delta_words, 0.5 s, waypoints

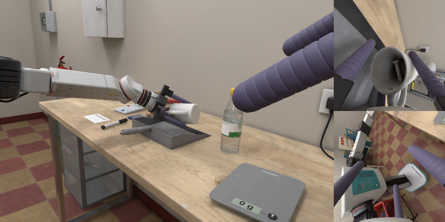R 59 -13 178, -59 57 57, 78 21 59, 116. L 72 283 918, 88 44 17, 43 -89 14, 90. Camera 358, 1 28 96, 100 -3 0

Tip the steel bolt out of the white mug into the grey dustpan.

R near 1 tipaway 0 L right 3 near 2 tipnear 6 tipright 10 close 22
